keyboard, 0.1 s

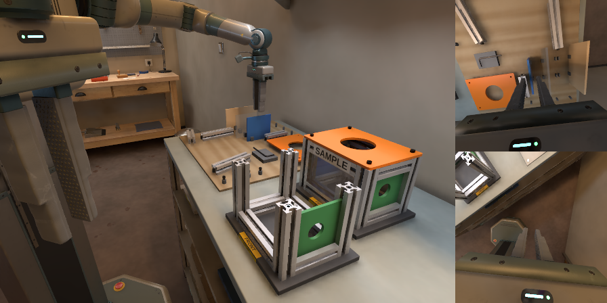R -151 148 195, 0 100 0, -32 0 -95, 20. L 120 275 1045, 0 100 0, -39 0 92, 28. Base. Camera 422, -1 41 91, 100 3 0

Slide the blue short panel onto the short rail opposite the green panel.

L> f5
